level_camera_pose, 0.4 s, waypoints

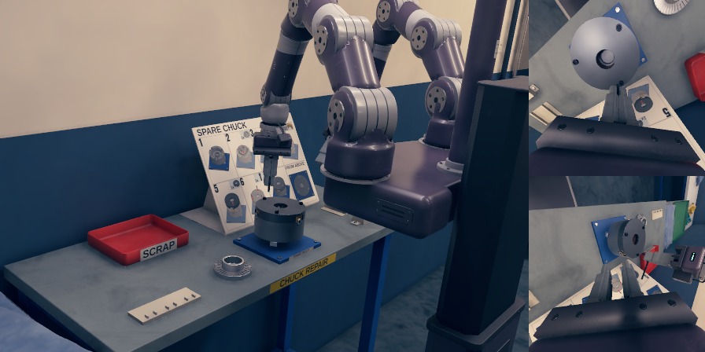R 193 424 1483, -47 71 -52, -47 -71 -53, 22. L 45 454 1391, 0 100 0, -100 0 -7, 4. Base. Camera 616, 2 30 95, 100 -7 0
R548606621453571448453429447022 L511614598500600500400500493004 B500500500

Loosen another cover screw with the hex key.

L510615598500600500402500521000
